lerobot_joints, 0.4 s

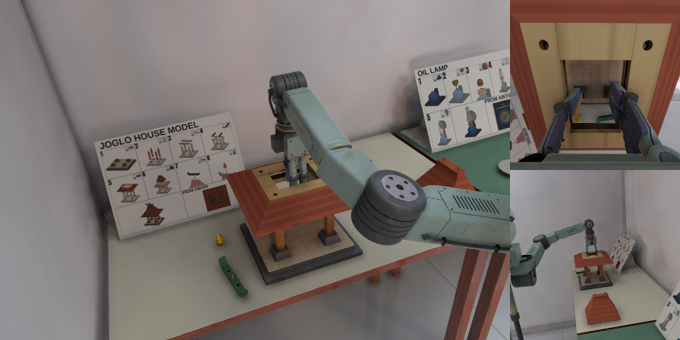R joints -76 107 78 82 75 103 89, 691 304 203, 0 0 -100, -99 14 0, 50. Torso joints 609. Base. Camera -42 701 768, 79 -32 -53, -43 -90 -10
{"j1.pos": -76.2, "j2.pos": 106.5, "j3.pos": 78.3, "j4.pos": 81.7, "j5.pos": 74.9, "j6.pos": 103.3, "j7.pos": 89.1, "grip.pos": 41, "t1.pos": 608.9, "forward.pos": 0.0, "left.pos": 0.0, "turn_left.pos": 0.0}

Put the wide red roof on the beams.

{"j1.pos": -76.4, "j2.pos": 106.1, "j3.pos": 78.6, "j4.pos": 82.3, "j5.pos": 75.1, "j6.pos": 102.8, "j7.pos": 88.8, "grip.pos": 43, "t1.pos": 608.9, "forward.pos": 0.0, "left.pos": 0.1, "turn_left.pos": 0.0}
